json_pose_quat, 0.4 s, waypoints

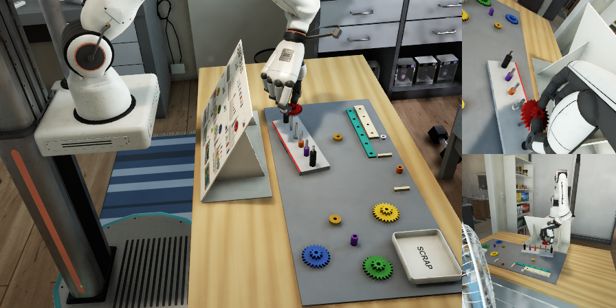R 583 73 102, 0 -1 -100, -51 -86 1, 11, tips 24 44 154, 25 87 156, 9 64 89, -14 60 80, -31 59 72. Base. Camera 427 -1044 842, -2 78 -63, 100 -3 -7
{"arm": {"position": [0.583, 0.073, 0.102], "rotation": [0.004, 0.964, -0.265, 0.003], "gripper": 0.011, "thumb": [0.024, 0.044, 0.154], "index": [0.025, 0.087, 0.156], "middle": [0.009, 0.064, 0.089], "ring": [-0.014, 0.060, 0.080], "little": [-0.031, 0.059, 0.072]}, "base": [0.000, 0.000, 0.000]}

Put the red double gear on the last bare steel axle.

{"arm": {"position": [0.582, 0.074, 0.094], "rotation": [0.001, 0.964, -0.266, -0.001], "gripper": 0.000, "thumb": [0.025, 0.047, 0.153], "index": [0.026, 0.084, 0.154], "ring": [-0.014, 0.061, 0.079], "little": [-0.030, 0.059, 0.073]}}
